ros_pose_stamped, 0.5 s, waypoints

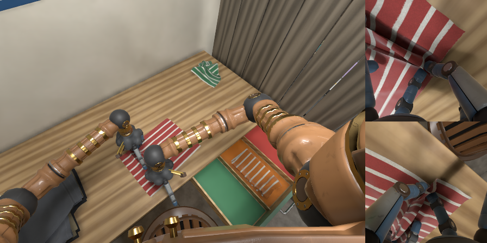R 370 16 840, 0 0 -100, -25 97 0, 1, tips 0 -10 179, 138 0 164, 0 11 180, -139 0 164. L 566 126 839, 0 0 -100, -28 96 0, 1, tips 0 8 179, 132 0 168, -1 -12 179, -131 0 169. Base. Head -15 57. Camera 103 -18 1738, 52 -14 -84, -26 -97 0
right_pose: {position: {x: 0.3702, y: 0.0159, z: 0.8395}, orientation: {x: -0.126, y: 0.992, z: 0.001, w: 0.002}}
right_gripper: {position: 0.0009}
right_thumb: {thumb_x: 0.0000, thumb_y: -0.0095, thumb_z: 0.1794}
right_index: {index_x: 0.1378, index_y: -0.0001, index_z: 0.1637}
right_middle: {middle_x: 0.0000, middle_y: 0.0110, middle_z: 0.1796}
right_ring: {ring_x: -0.1387, ring_y: 0.0000, ring_z: 0.1637}
left_pose: {position: {x: 0.5664, y: 0.1259, z: 0.8393}, orientation: {x: -0.142, y: 0.990, z: -0.001, w: 0.000}}
left_gripper: {position: 0.0007}
left_thumb: {thumb_x: 0.0000, thumb_y: 0.0080, thumb_z: 0.1791}
left_index: {index_x: 0.1316, index_y: 0.0000, index_z: 0.1685}
left_middle: {middle_x: -0.0008, middle_y: -0.0124, middle_z: 0.1789}
left_ring: {ring_x: -0.1312, ring_y: 0.0001, ring_z: 0.1686}
base: {forward: 0.0000, left: 0.0000, turn_left: 0.000}
head: {pan: -0.261, tilt: 0.995}

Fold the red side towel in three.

right_pose: {position: {x: 0.3696, y: 0.0140, z: 0.8455}, orientation: {x: -0.126, y: 0.992, z: 0.000, w: 0.001}}
right_gripper: {position: 0.0006}
right_thumb: {thumb_x: 0.0000, thumb_y: 0.0005, thumb_z: 0.1744}
right_index: {index_x: 0.1226, index_y: -0.0001, index_z: 0.1734}
right_middle: {middle_x: 0.0000, middle_y: -0.0030, middle_z: 0.1716}
right_ring: {ring_x: -0.1232, ring_y: 0.0000, ring_z: 0.1742}
left_pose: {position: {x: 0.5664, y: 0.1259, z: 0.8453}, orientation: {x: -0.139, y: 0.990, z: 0.002, w: -0.001}}
left_gripper: {position: 0.0000}
left_thumb: {thumb_x: 0.0000, thumb_y: -0.0005, thumb_z: 0.1741}
left_index: {index_x: 0.1179, index_y: 0.0000, index_z: 0.1763}
left_middle: {middle_x: 0.0002, middle_y: 0.0016, middle_z: 0.1719}
left_ring: {ring_x: -0.1169, ring_y: 0.0001, ring_z: 0.1771}
base: {forward: -0.0001, left: 0.0001, turn_left: 0.001}
